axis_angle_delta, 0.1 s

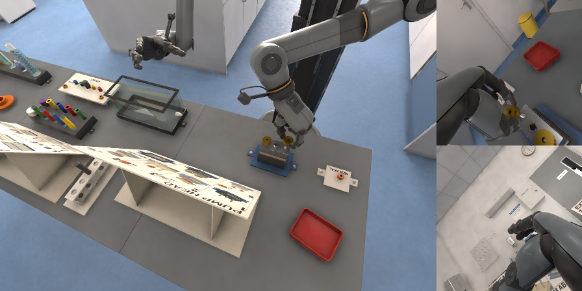R 473 -254 1077, 30 94 16, 84 -34 42, 96, tips 17 -13 122, 29 106 123, 6 107 125, -18 107 121. L 428 125 911, -1 0 -100, -12 -99 0, 8, tips 15 -30 123, 25 -63 124, 6 -45 63, -14 -43 57. Base. Camera 783 196 1420, -39 -37 -85, -58 81 -8

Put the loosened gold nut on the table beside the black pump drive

right position: 0.0 0.0 0.0
left position: -2.1 0.2 0.2; rotation: 0.00 0.00 -1.00 7.0; gripper: 0.0; thumb: 0.7 -2.2 -0.7; index: -0.2 2.0 -0.8; middle: 0.0 0.0 0.0; ring: 0.0 0.0 0.0
base: 0.0 0.0 0.0
